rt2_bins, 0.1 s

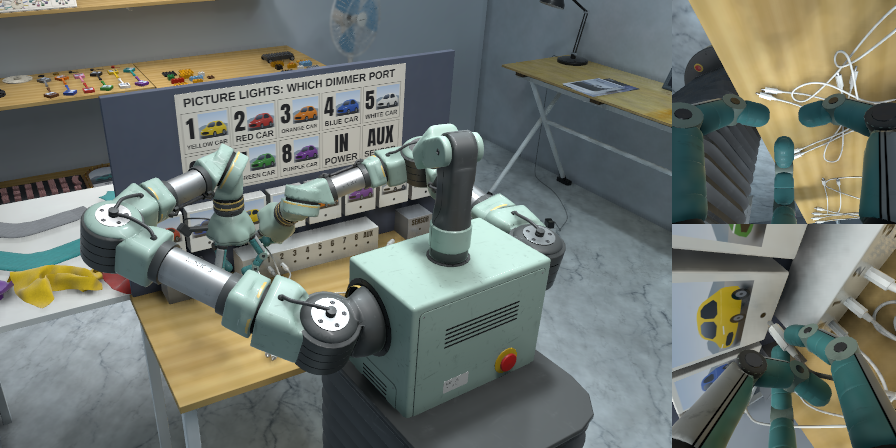R 653 51 132, 72 13 -68, -69 21 -69, 20, tips 0 28 103, 8 4 147, -15 5 149. L 437 203 188, 0 0 -100, 99 17 0, 28, tips 0 22 132, 19 -11 133, -19 -11 132. Base. Camera -667 623 924, 76 -45 -47, -51 -86 0

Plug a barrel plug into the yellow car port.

0 130 128 129 129 124 126 246 128 128 128 128 128 128 128 128 128 128 128 128 128 128 128 205 128 128 128 128 128 128 128 128 128 128 128 128
